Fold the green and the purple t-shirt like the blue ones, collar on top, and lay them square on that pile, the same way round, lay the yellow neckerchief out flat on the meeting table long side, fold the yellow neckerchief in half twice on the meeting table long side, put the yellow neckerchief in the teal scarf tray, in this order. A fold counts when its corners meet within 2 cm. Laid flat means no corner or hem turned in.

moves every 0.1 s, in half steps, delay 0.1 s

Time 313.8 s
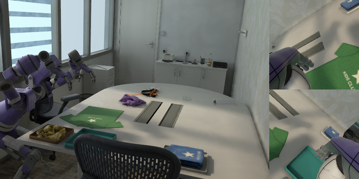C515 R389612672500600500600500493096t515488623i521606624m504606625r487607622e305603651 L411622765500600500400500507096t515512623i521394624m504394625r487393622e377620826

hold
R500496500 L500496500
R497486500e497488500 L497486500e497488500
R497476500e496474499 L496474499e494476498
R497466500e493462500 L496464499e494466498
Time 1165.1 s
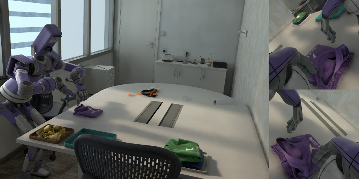C515 R386669760509600503597491522061t515509624i521585626m504585626r488585622e327622685 L394670798506600494429509570058t515489625i521416626m504417626r487416622e373628893

R514486512494510523500r500509499 L493486495517490517500
R514488512497508522500e545476527 L495488497517490517500t500505499i500496499
R510490510497506518500 L495490497512492514500
R508492506496506512500 L498492496509496511500
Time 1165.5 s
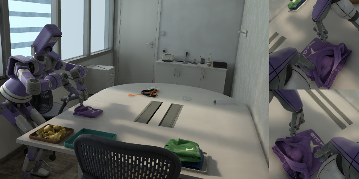C515 R388666763489599499598511514096t515491624i521602625m504602626r488603621e337618691 L392667797491599507423489563094t515508624i521399626m504398626r487398622e380627885

R503496502497504508500 L498496496505498506500i500497499
L500498497
R500500500
hold
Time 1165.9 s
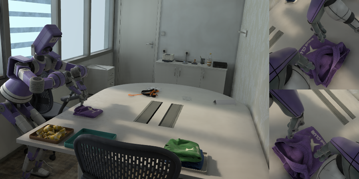C515 R389665764482598498598518511096t515491624i521602625m504602626r488603621e341617693 L391666797486598511422482561094t515509624i521401626m504398626r487398622e382626881

hold
hold
R503512500 L500510500e498498503
R503526500 L497522500e497502505
R504536498 L497532500
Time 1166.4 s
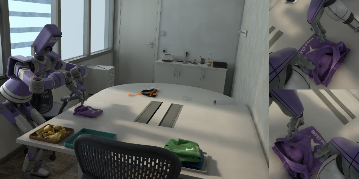C515 R389667764483598498598517511096t515491624i521602625m504602626r488603621e341617693 L391667797486598511422482561094t515509624i521401626m504398626r487398622e382626882

R504542498 L497538500
R504536498 L494534501
R500528500 L494528501
R494518501 L493518503
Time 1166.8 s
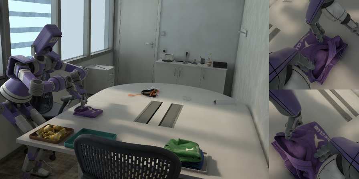C515 R390675763482598498598518511096t515491624i521602625m504602626r488603621e340621694 L390674797486598511422482561094t515509624i521401626m504398626r487397622e380629882

R489512502 L493512503
R482506504 L492508501
R475504504 L490506503
R469504505 L488506504
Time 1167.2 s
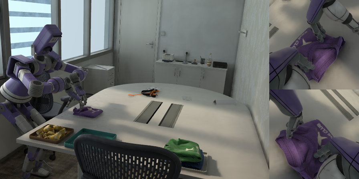C515 R388677764483598498598517511096t515491624i521602625m504602626r488603621e339623694 L389677797486598511422482561094t515509624i521401626m504398626r487397622e379631883

R469504505 L488506504
R472504505 L489506502
R474506506 L488506504
R477510505 L488508504
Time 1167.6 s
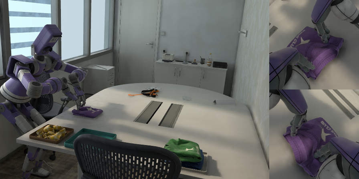C515 R381678765483598498598517511096t515491624i521602625m504602626r488603621e337625693 L386678798486598511422482560094t515509624i521401626m504398626r487398622e378632884

R475512504e495502497 L488510504
R477510505 L488508504
R478506507 L485506504
R475508507 L482506504
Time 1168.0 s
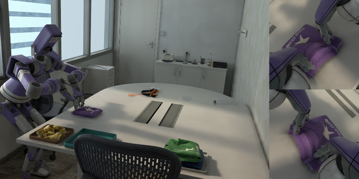C515 R375680767483598498598517511096t515491624i521602625m504603626r488603621e336626692 L383680799486598511422482561094t515509624i521401626m504398626r487397622e377633884

R475506507 L479504505
R482500504 L484500506
R490490500 L494492505
R495474497 L501476506
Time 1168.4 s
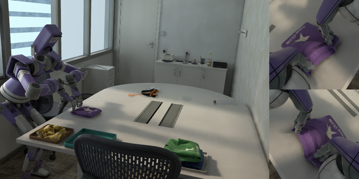C515 R371681768483598498598517511096t515491624i521602625m504603626r488603621e336628692 L380681800486598511422482561094t515509624i521401626m504398626r487398622e376634885

R498460496 L502462504
R501460496 L502462504
R501464496 L502466504e510476500
R500478497 L500480503
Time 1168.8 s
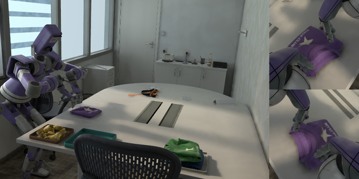C515 R370673767483598498598517511096t515491624i521602625m504603626r488603621e336624691 L380673801486598511422483561094t515509624i521401626m504398626r487397622e377631886

L500494500
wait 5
R499500502
hold
hold
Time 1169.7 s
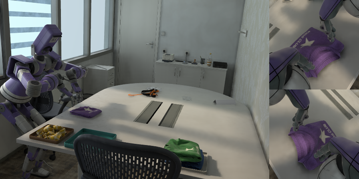C515 R370671767483598498598518511096t515491624i521602625m504603626r488603621e336623691 L380671801486598511422482561094t515509624i521401626m504398626r487397622e378628886

hold
R508500503501500496500t500506500i500494500m500495499r500494500 L511500498498500496500t500492500i500501499m500504499r500505500
R517500504503500490500t500512500i500488500m500490499r500488500 L522498496494502491500t500487500i500506499m500510499r500511500
R524498505502498484500t500511500i500489500m500488500r500487500 L533498494489504487500t500487500i500506499m500512500r500512500
R525498506502498480500t500511500i500490500m500487501r500487500e497500498 L540500492486506485500t500487500i500505498m500513500r500512500
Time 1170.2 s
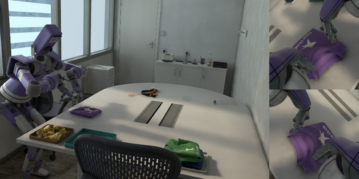C515 R372671767486599498598514511083t515498625i521595626m504597625r488596621e336623691 L383671801489599509422486561082t515501624i521404627m504403625r487403622e378628887

R525498506503498478500t500512500i500489500m500488500r500487500 L539500491487506484500t500486500i500507499m500512500r500512500
R524498505503500478500t500511500i500489500m500488500r500495500 L534500490486506482500t500487500i500511500m500512500r500512500
R522500503503500478500t500504500i500499500m500499500r500497500 L531500490486504482500t500496500i500512500m500511500r500510500
R522504503502498480500t501514498i500494499m500497499r500497500 L527502492487504484500t500498500i500511500m500505500r500505500
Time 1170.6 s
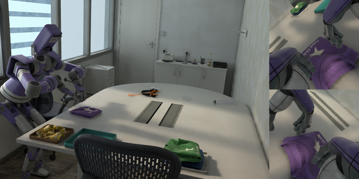C515 R378671768502600500599498512053t515513625i521580626m504581625r488581621e335624691 L391671798501600499424502566052t515484624i521415625m504419625r487420622e375628891

R520514502504498481500t500502500i500497500m500498500 L524512490484504484500t500498500i500505500m500503500r500503500
R519524501504500481500t500506499i500494499m500495499 L521524491484502484500i500504500
R514528500502500484500t499496500i500501500m500498500 L516528494488502486500t500498500m500502500
R510526500501500488500 L510526497490502490500t501489498i500507499m500504499
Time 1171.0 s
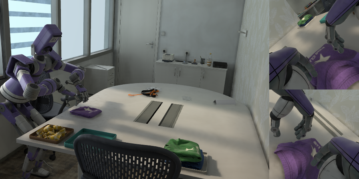C515 R383674769517599502598483513042t515520624i521576625m504578625r488578621e332629691 L397673796513598488427518566041t515481624i521425625m504426625r487425622e371631894

R506514499t500496501 L503516500t500498500i500502500m500501500
Lt500502500i500498500m500499500
L500500500501500498500t499505501
hold
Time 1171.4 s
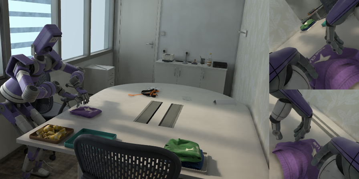C515 R385677769522598503597478513046t515516624i521578625m504577625r488578621e331632691 L399677795517597484429524566035t515478624i521428625m504428625r487426622e368633895

hold
R497508500 L498508499
R496518499 L498516499
R496526499 L497526500
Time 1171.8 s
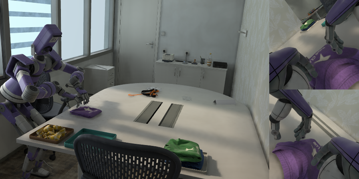C515 R385677769522598503597478513046t515516625i521578625m504577625r488578621e330632691 L399677795518597484429524566039t515480624i521426625m504427625r487426622e368634895

R497530500e496510502 L496532499
R499532502e496512502 L496534499
R500530500e495514504 L497534500
R498526499e493512503 L499526502
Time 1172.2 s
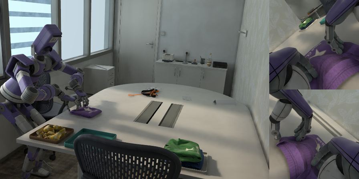C515 R384684769522598503597478513046t515516625i521578625m504577625r488578621e329635691 L398684795518597484429524566039t515480624i521426625m504427625r487426622e367637895

R498522499e494508501 L499520502
L502512501i500501500
L502510501
hold
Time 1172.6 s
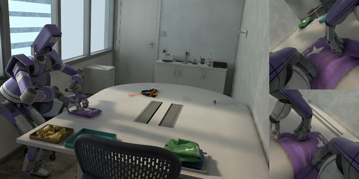C515 R384687769522598503597478513045t515517624i521578625m504577625r488578621e328636692 L397687795518597484429524566038t514479624i521426625m504426625r487426622e366638895

hold
Rt500498500 Lt501501500
R503510500t500505500i500495500m500496500r500495500 Lt501497500i500505500m500504500r500505500
R504512498 L503510500
R504512498i500495500m500496500r500495500 Li500505500m500504500r500505500
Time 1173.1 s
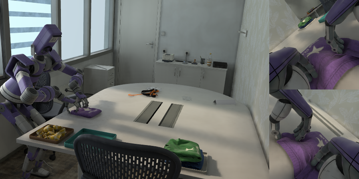C515 R384687769521598503597478513044t514517624i521577625m504576625r488577621e329636692 L397687795518597484429524566036t515479624i521427625m504427625r487427622e366638894

R507512497t500504500i500495500m500496500r500495500 L503510500t500498501i500505500m500504500r500505500
R507512497t500504500m500496500r500495500 L503512500t500498501i500505500m500504500r500505500
R507514497i500495500m500496500r500495500 L503514500t500498501i500505500m500504501r500505500
Rt500503500i500495500m500496500r500495500 Lt500496500i500506500m500504500r500506500
